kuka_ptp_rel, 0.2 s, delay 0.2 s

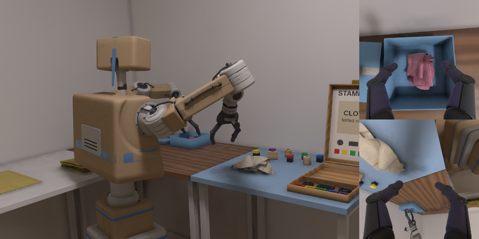R joints 133 41 -114 113 -53 27 7, 406 -167 157, 11 41 -91, -96 26 0, 70, tips 0 -43 146, 0 43 147. L joints 106 22 -126 33 -55 18 -146, 663 421 73, 46 10 -88, 21 -98 0, 96, tips 0 56 146, 0 -56 147. Torso joints 368. Base. Camera -652 -1417 521, 55 82 -16, 82 -56 -5

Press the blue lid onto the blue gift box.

R: PTP_REL {A1 -0.05, A2 -0.05, A3 -0.03, A4 -0.13, A5 0.01, A6 0.04, A7 -0.08}
L: PTP_REL {A1 4.43, A2 9.31, A3 0.82, A4 10.70, A5 -0.20, A6 -4.22, A7 -0.96}
L: GRIP(95.8)
